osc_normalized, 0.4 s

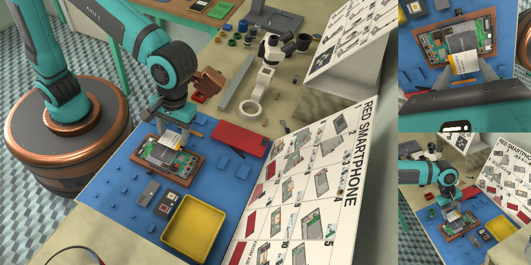R 730 -86 53, 1 -11 -99, -100 -6 0, 62. Camera 1005 -427 639, -30 53 -80, 86 52 2

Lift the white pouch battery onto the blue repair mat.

[0.046, 0.515, -0.049, 0.000, 0.000, 0.000, -0.02]
